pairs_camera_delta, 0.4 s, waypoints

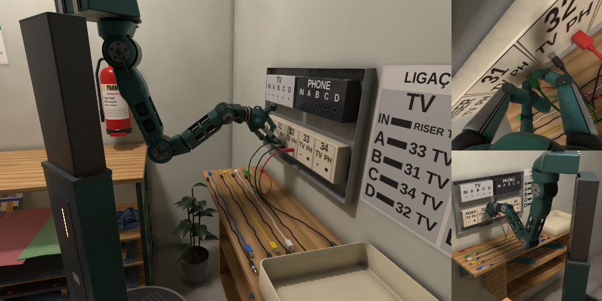R 202 -46 1047, 72 62 31, -57 78 -25, 24, tips 0 29 107, 18 11 154, -9 5 152. Base. Camera 493, 1 -95 -30

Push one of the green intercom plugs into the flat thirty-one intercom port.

position x=+2 y=+0 z=+1 rotation rx=+0.0 ry=-0.1 rz=-0.2 grip=+7 thumb thumb_x=+0 thumb_y=+0 thumb_z=-1 index index_x=-3 index_y=-2 index_z=-4 middle middle_x=-10 middle_y=+6 middle_z=+0
